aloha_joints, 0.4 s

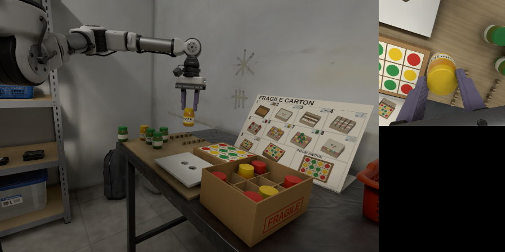R joints -59 108 91 99 73 87 108, 749 73 204, 0 0 -100, -53 85 0, 40. Torso joints 600. Base. Camera 300 -546 302, 58 79 -22, 81 -58 6
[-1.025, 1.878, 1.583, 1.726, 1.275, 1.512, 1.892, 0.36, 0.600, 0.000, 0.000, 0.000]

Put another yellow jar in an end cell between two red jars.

[-0.831, 1.888, 1.594, 1.717, 1.264, 1.501, 1.712, 0.27, 0.600, 0.000, 0.000, 0.000]
